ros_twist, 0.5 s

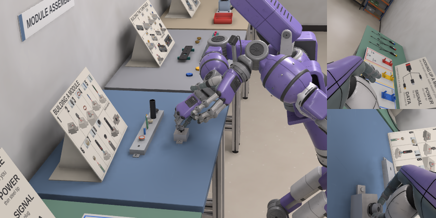R 492 7 53, 36 -31 -88, 67 74 2, 7, tips 16 31 124, 16 61 125, 7 45 63, -10 43 56. L 378 482 372, 90 2 -43, 14 -95 26, 96, tips 15 12 123, 21 -106 124, 4 -106 125, -13 -107 122. Base. Camera 203 1880 988, 17 -89 -41, -99 -17 -5

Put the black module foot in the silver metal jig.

right_twist: {linear: {x: 0.000, y: 0.000, z: -0.013}, angular: {x: 0.00, y: 0.00, z: 0.00}}
right_gripper: {position: 0.000}
right_thumb: {thumb_x: 0.000, thumb_y: 0.000, thumb_z: 0.000}
right_index: {index_x: 0.000, index_y: 0.000, index_z: 0.000}
right_middle: {middle_x: 0.000, middle_y: 0.000, middle_z: 0.000}
right_ring: {ring_x: 0.000, ring_y: 0.000, ring_z: 0.000}
left_twist: {linear: {x: 0.000, y: 0.000, z: 0.000}, angular: {x: 0.00, y: 0.00, z: 0.00}}
left_gripper: {position: 0.096}
left_thumb: {thumb_x: 0.000, thumb_y: 0.000, thumb_z: 0.000}
left_index: {index_x: 0.000, index_y: 0.000, index_z: 0.000}
left_middle: {middle_x: 0.000, middle_y: 0.000, middle_z: 0.000}
left_ring: {ring_x: 0.000, ring_y: 0.000, ring_z: 0.000}
cmd_vel: {linear: {x: 0.000, y: 0.000}, angular: {z: 0.000}}
